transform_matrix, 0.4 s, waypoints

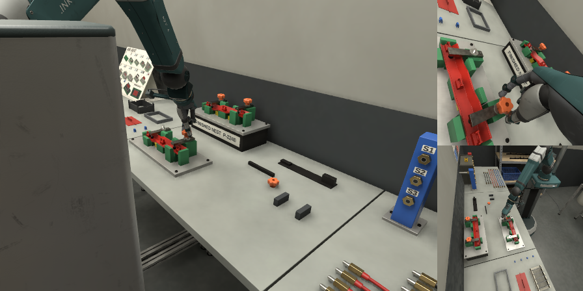R 490 -480 93, 0 0 -100, 65 -76 0, 6, tips -2 32 124, 32 63 125, 7 43 72. Base. Camera -302 -76 445, 75 -51 -42, -55 -83 3
matrix: 0.760 0.650 -0.001 0.490 0.650 -0.760 0.001 -0.480 0.000 -0.002 -1.000 0.093; gripper: 0.006; thumb: -0.002 0.032 0.124; index: 0.032 0.063 0.125; middle: 0.007 0.043 0.072
base: 0.000 0.000 0.000

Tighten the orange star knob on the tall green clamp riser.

matrix: 0.760 0.650 -0.002 0.490 0.650 -0.760 0.000 -0.480 -0.001 -0.002 -1.000 0.092; gripper: 0.000; thumb: 0.007 0.038 0.124; index: 0.026 0.057 0.124
